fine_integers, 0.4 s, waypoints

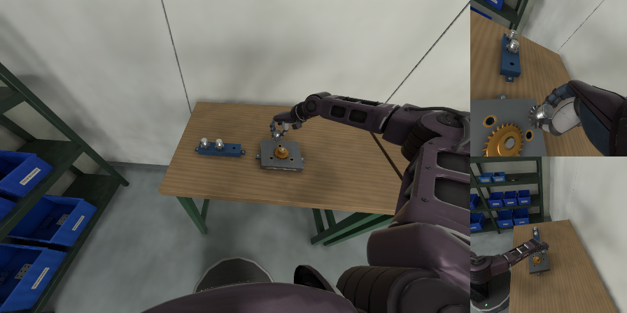R 580 -253 108, 0 1 -100, 83 56 0, 19, tips 14 22 104, 20 55 105, 6 53 105, -8 36 47, -18 35 43. Base. Head -8 51. Camera 127 -14 552, 62 -8 -78, -14 -99 0
58045,-25256,10846,-14739,-27717,-89,1934,1350,2224,10425,1963,5491,10529,556,5346,10458,-813,3589,4681,-1833,3478,4252,0,0,0,-1380,8905

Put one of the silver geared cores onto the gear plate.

57865,-27762,10226,-14409,-27879,30,406,1504,4446,9624,1781,4248,10119,519,4446,10060,-823,3529,4723,-1807,3480,4250,13,-5,-1,-1379,8905
